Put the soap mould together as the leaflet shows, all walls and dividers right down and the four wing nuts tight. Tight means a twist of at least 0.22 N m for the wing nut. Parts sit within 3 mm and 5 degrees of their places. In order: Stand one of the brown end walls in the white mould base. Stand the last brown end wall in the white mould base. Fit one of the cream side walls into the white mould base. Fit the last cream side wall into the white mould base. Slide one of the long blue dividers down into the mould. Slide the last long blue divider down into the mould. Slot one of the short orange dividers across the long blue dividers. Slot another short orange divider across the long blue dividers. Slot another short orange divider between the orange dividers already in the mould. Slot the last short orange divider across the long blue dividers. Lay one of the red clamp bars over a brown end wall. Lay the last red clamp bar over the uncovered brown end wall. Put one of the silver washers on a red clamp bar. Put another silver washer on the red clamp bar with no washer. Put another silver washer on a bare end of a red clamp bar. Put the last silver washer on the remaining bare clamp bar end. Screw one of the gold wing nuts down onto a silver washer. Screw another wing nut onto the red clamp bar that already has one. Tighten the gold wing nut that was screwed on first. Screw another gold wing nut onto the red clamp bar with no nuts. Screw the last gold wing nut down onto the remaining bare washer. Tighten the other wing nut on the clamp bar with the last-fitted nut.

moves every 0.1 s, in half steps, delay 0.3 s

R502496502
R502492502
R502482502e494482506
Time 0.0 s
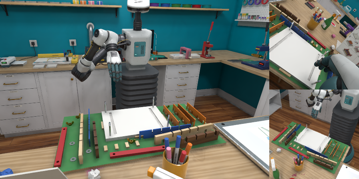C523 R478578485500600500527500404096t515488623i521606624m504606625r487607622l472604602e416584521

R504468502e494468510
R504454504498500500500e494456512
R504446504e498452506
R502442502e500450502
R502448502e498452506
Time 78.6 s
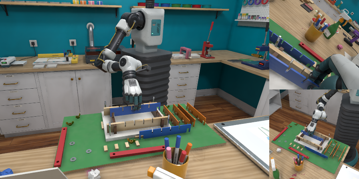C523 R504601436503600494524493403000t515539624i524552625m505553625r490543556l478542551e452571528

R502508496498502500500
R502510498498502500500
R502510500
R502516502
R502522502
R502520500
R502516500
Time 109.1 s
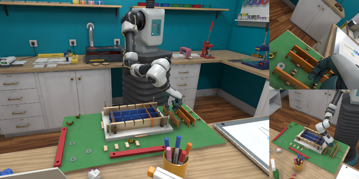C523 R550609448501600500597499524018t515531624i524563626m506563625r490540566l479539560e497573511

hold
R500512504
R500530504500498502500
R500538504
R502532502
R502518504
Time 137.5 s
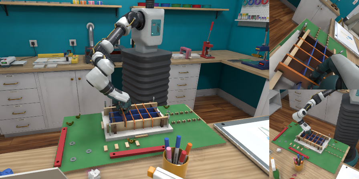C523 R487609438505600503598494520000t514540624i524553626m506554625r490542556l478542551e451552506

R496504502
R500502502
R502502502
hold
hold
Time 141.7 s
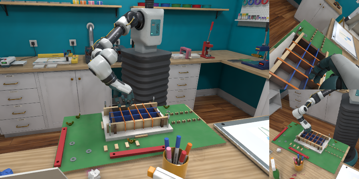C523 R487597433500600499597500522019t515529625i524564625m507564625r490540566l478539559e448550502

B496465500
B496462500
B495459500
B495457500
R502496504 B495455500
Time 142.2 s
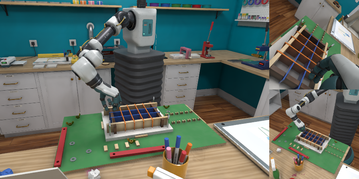C523 R473597425500600499597500522019t515529625i524564625m507564625r490540566l478539559e436550495

B495456500
B495456500
B496456500
B496458499
B496461499
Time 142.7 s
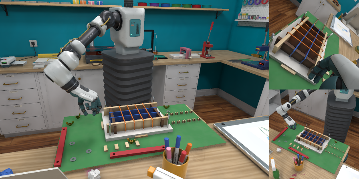C523 R452597414501600500597500522019t515529625i524564625m507564625r490540566l478539559e415550485

B496464500
B496467500
B497471500
B498476500
B498481500
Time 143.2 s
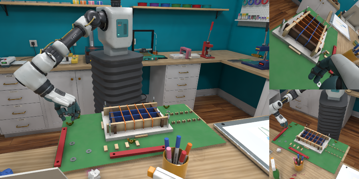C523 R432597404501600499598500522019t515529625i524564625m507564625r490540566l478539559e395550474

B498486500
B499492500
R502496504
hold
hold
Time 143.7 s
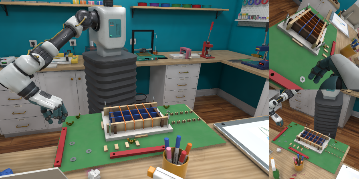C523 R423597399501600499598500522019t515529625i524564625m507564625r490540566l478539559e384550468

hold
hold
hold
hold
hold
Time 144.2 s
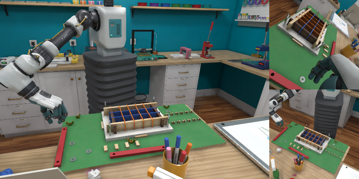C523 R423597399500600499597500522019t515529625i524564625m507564625r490540566l478539559e383550468

R516508491500498500500t500498500i500502500m500503500
R527526481500496500500t500495500i500505500m500506500
R527556487
R512580496500498502500
R502578502
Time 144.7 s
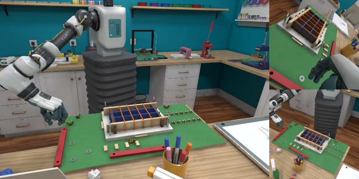C523 R424599397501600500597499523021t515529625i524565625m507565625r490540566l478539559e385551467

R500558504
R500528504
hold
R502496502500500500500
hold
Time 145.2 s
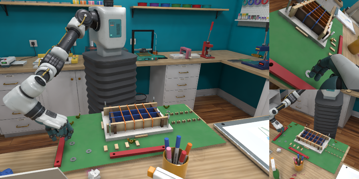C523 R426617396500600500597500524030t515525625i524569625m507570625r490540566l478539559e398557465

hold
R500496504
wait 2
R500506504
R498518504498500500500
R500524504
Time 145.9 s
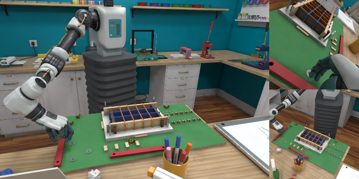C523 R427617396500600500597500524030t515525625i524569625m507570625r490540566l478539559e399558465

R500520502
R502510502
hold
R502496504
hold
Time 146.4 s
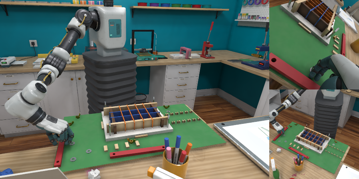C523 R426622396500600499597500524030t515525625i524569625m507570625r490540566l478539559e401558464

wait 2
Rt500506500i500496500m500496500
hold
Rt500506500i500496500m500496500
Rt500505500i500495500m500496500
Rt500500499m500496500
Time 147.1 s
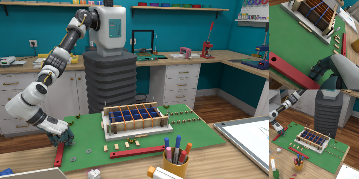C523 R426623396500600499597500524023t515528625i524566625m507567625r490540566l478539559e402558464

Ri500501500m500498500
Rt500508498i499498499
Rt501516496i499495498m499497498r500500497l501501498
Rt502520494i499491497m499494497l501501497
Rt502517495m499492497r500500497
Rr500500497l501500498
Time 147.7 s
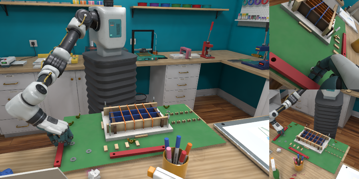C523 R426623396500600499597500524020t515529624i524564625m507564625r490540566l478539559e402558464

R500482504r500500497l500500498
R500460504l500500498
R500432502r500500497l500500498
R502410504
R502396504r500501497l500501498
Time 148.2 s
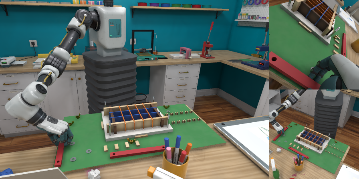C523 R426622396500600499597500524017t515532624i524564625m506564625r490540561l479540556e401558465

R504394508
R521410519
R546436542r499501499l500501498
R568466561
R577486569500500498500
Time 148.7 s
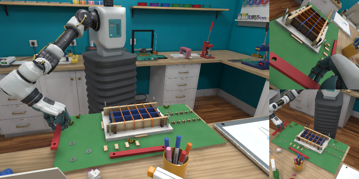C523 R426600396500600499597500524017t515532624i524564625m506564625r490541558l479540553e391553465

R579496571r500502499
R581498571502500496500
R579496569
R579498569
R579498569
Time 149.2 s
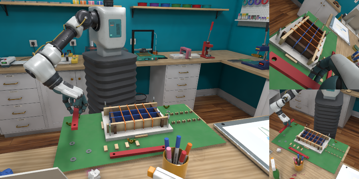C523 R443591410500600499597500524017t515532624i524564625m506564625r490542556l478541551e384555471

R577498567500500498500
R564506557
R542520540
R521530519
R508536506
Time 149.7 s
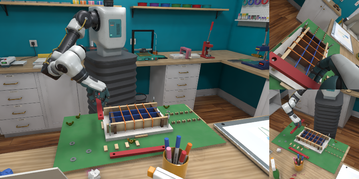C523 R464591428502600500597498524017t515532624i524564625m506564625r490543556l478541551e394568479

R502528502
R502512502
hold
hold
hold
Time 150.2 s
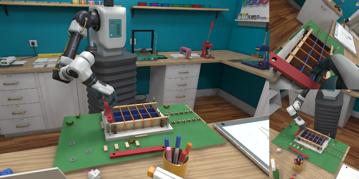C523 R469599433502600500597498525017t515532624i524564625m506564625r490543556l478541551e402576486

hold
R500502502
R500506500500500498500
R500506500
R500504502
R502504502
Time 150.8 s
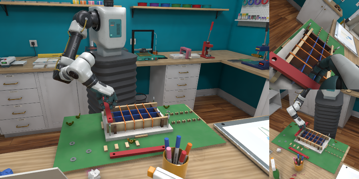C523 R469600433503600500597497525017t515532624i524564625m506564625r490543556l478541551e402576486

R502504502
R502506502
R502508502
hold
hold
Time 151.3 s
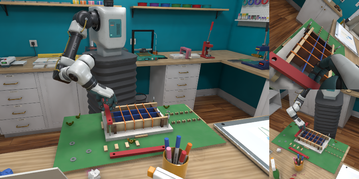C523 R469602433503600500597497525017t515532624i524564625m506564625r490543556l478541551e402576487

hold
R502506502
R502516502
R502522502
R500518502
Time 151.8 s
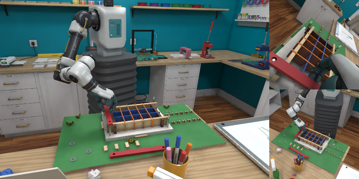C523 R469603433503600500597497525017t515532624i524564625m506564625r490543556l478541551e402577487

R500510502t502516495m500492496
hold
hold
Rt501508498i499496499m500496499
Rt499500500i500500501m500500501
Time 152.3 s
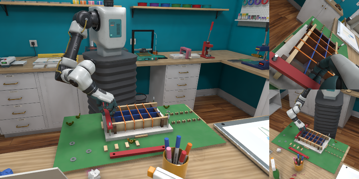C523 R469608433503600500597497525017t515532624i524564625m506564625r490543556l478541551e403578489

R502498502t500498500i500502500m500502500
Rt500496500i500504500m500504500
Rt500492500i500507500m500507500r500499502l500499501
Ri500506500r500497503l501498505
Ri500503500m500503500r500498506l500499504
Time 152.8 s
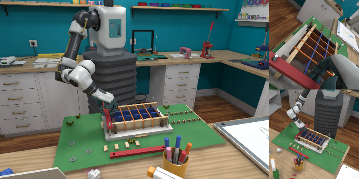C523 R469608433503600500597497525021t515530624i524565625m506566625r490543556l478541551e403578489

Rr500499504l500499503
Rm500499500l500499504
Rr500500502l501499504
R502482500r500500502l501500504
R502456500r500500502
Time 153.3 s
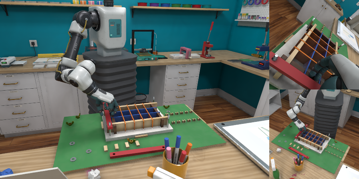C523 R469608433503600500597497525034t515523624i524571625m506571625r490541561l478540555e403578489

R508442494498508500500r500500502
R519450483500522502500r500500502
R527466469500532502500r500500502
R534484463500536500500
R535496463500538500500
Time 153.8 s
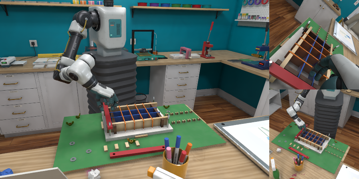C523 R470600432503600499598497520034t515522624i524571625m506571625r490541564l479539559e402576487

R535498463500540500500
R534496463500540500500
R534496461500540500500
R534498463500538502500
R534498463500538502500
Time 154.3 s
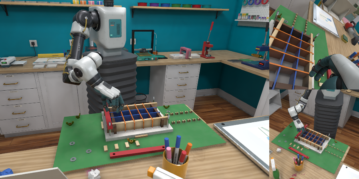C523 R479597422503600500599497486034t515522624i524571625m506571625r490541566l479539560e414579486

R534498463498540502500
R534496463498540502500
R535496463498538500500
R534498463500538500500
R532498463500540502500
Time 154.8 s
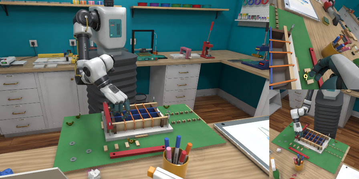C523 R487597412502600500588498452034t515522624i524571625m506571625r490541566l479539560e431580487

R534496463498540502500
R534496463498538502500
R534496463500538500500
R534496463500540500500
R534498463498540502500
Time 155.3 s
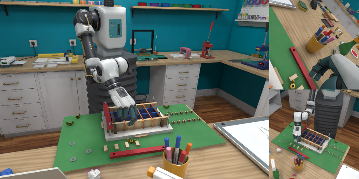C523 R496597401501600500566499425034t515522624i524571625m506571625r490541566l479539560e447577487

R534500463498538502500
R534506463498538500500
R527532469500534500500
R519570481500524500500
R510588490498514500500
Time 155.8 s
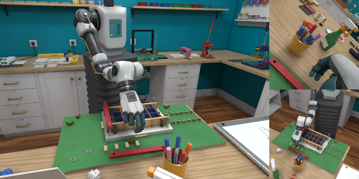C523 R505598390500600500535500406034t515522624i524571625m506571625r490541566l479539560e460570483

R504578498
R500552504
R498522504
hold
hold
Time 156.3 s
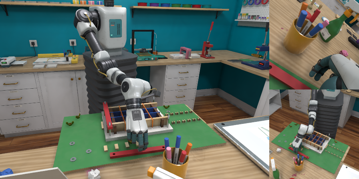C523 R508615386500600500520500402034t515522624i524571625m506571625r490541566l479539560e465565480

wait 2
R500508504500500502500
R500520506
R502524506
R502520504500498500500
R502510502
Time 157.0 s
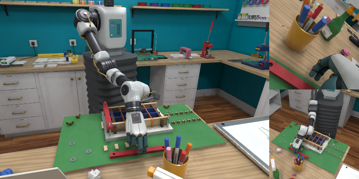C523 R508619386500600500521500402034t515522624i524571625m506571625r490541566l479539560e464565481

R500500502500500500500
hold
hold
R500498504t500505500i500495500m500495500
hold
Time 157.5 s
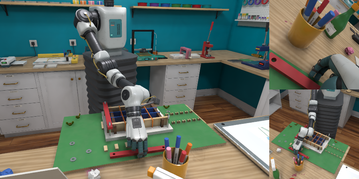C523 R508623387500600500521500402034t515522624i524571625m506571625r490541566l479539560e464565480

Rt500505500i500495500m500495500
Rt500505500i500495500m500495500
Rt500504500i500495500m500495500
Rt500504500i500495500m500495500
Rt500501500i500499500m500499500
Rt501507498i499497499m500497498r500500499l500500499
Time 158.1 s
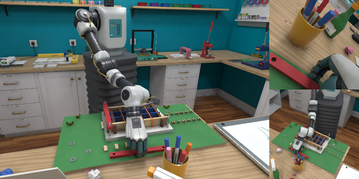C523 R508623387500600500521500402022t515528624i524565625m506565625r490541566l479539560e464565480

Rt501514496i499494498m500494497r500500497l500500497
Rt502519494i499492497m499492496
Rt502517494i499492497r500500497l501500497
R500492502t502517494i499491497m499491496r500500497l501501498
R500470502t502517495m500491497l501501498
R500446502r500500497l500500498
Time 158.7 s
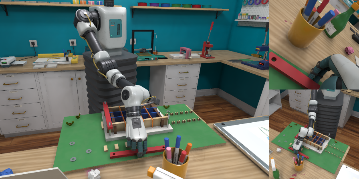C523 R508623387500600500521500402017t515530624i524562625m506563625r490540563l479539557e464565480

R502418502l500500498
R502400504r500501497l500500498
R502390504
R498396506502496500500r500501498l500501498
R492424512502482500500
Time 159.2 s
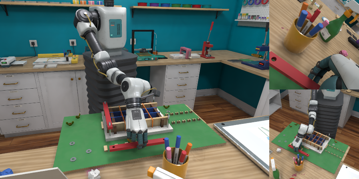C523 R508611387500600500521500402017t515530624i524562625m507562625r490540559l479540554e464566481

R485454517500470500500r499501498
R481480521500466502500
R481490523500464502500
R483494523500464500500
R483496523502464500500
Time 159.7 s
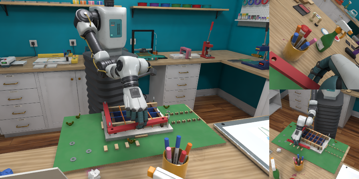C523 R506592389500600500535500406017t515530624i524562625m507562625r490542556l478541552e464565480

R481496521502464500500
R481498521500466500500
R483498519500470498500
R487496518502474498500
R494494512502484500500
